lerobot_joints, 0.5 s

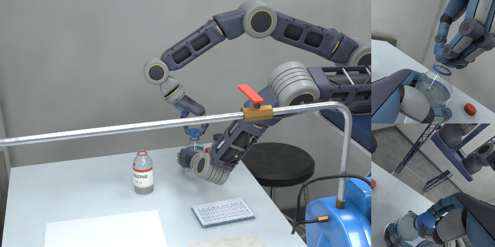R joints 3 60 1 60 10 95 -164, 723 -137 148, 0 0 -100, -94 35 0, 22, tips 13 21 105, 18 57 106, 3 54 105, -10 50 102. L joints 9 77 27 81 74 50 -74, 714 -153 64, -51 -79 -34, -84 54 0, 41, tips 13 -12 104, 18 -64 105, 5 -67 105, -10 -70 102. Torso joints 580. Camera 1086 1294 787, -21 -90 -38, -97 24 -2
{"right_j1.pos": 2.9, "right_j2.pos": 60.1, "right_j3.pos": 0.8, "right_j4.pos": 60.4, "right_j5.pos": 10.1, "right_j6.pos": 94.8, "right_j7.pos": -164.4, "right_grip.pos": 27, "right_thumb_x.pos": 12.6, "right_thumb_y.pos": 21.3, "right_thumb_z.pos": 104.7, "right_index_x.pos": 17.6, "right_index_y.pos": 57.2, "right_index_z.pos": 105.9, "right_middle_x.pos": 3.0, "right_middle_y.pos": 53.9, "right_middle_z.pos": 104.9, "right_ring_x.pos": -10.4, "right_ring_y.pos": 50.2, "right_ring_z.pos": 102.4, "left_j1.pos": 9.2, "left_j2.pos": 77.3, "left_j3.pos": 27.5, "left_j4.pos": 81.4, "left_j5.pos": 74.2, "left_j6.pos": 50.0, "left_j7.pos": -74.2, "left_grip.pos": 51, "left_thumb_x.pos": 13.2, "left_thumb_y.pos": -11.8, "left_thumb_z.pos": 104.3, "left_index_x.pos": 18.1, "left_index_y.pos": -64.5, "left_index_z.pos": 105.0, "left_middle_x.pos": 4.6, "left_middle_y.pos": -67.0, "left_middle_z.pos": 105.4, "left_ring_x.pos": -10.3, "left_ring_y.pos": -69.9, "left_ring_z.pos": 101.7, "t1.pos": 580.0}

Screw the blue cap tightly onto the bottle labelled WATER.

{"right_j1.pos": 2.9, "right_j2.pos": 60.5, "right_j3.pos": 0.8, "right_j4.pos": 60.5, "right_j5.pos": 10.1, "right_j6.pos": 94.3, "right_j7.pos": -164.4, "right_grip.pos": 8, "right_thumb_x.pos": 15.0, "right_thumb_y.pos": 37.4, "right_thumb_z.pos": 100.5, "right_index_x.pos": 16.6, "right_index_y.pos": 44.6, "right_index_z.pos": 102.0, "right_middle_x.pos": 3.3, "right_middle_y.pos": 50.3, "right_middle_z.pos": 103.6, "right_ring_x.pos": -10.4, "right_ring_y.pos": 50.9, "right_ring_z.pos": 102.4, "left_j1.pos": 9.2, "left_j2.pos": 77.6, "left_j3.pos": 27.4, "left_j4.pos": 81.3, "left_j5.pos": 74.1, "left_j6.pos": 50.0, "left_j7.pos": -74.2, "left_grip.pos": 33, "left_thumb_x.pos": 9.8, "left_thumb_y.pos": -26.8, "left_thumb_z.pos": 102.3, "left_index_x.pos": 17.6, "left_index_y.pos": -56.4, "left_index_z.pos": 104.1, "left_middle_x.pos": 4.6, "left_middle_y.pos": -61.2, "left_middle_z.pos": 104.4, "left_ring_x.pos": -10.5, "left_ring_y.pos": -66.9, "left_ring_z.pos": 101.4, "t1.pos": 579.8}
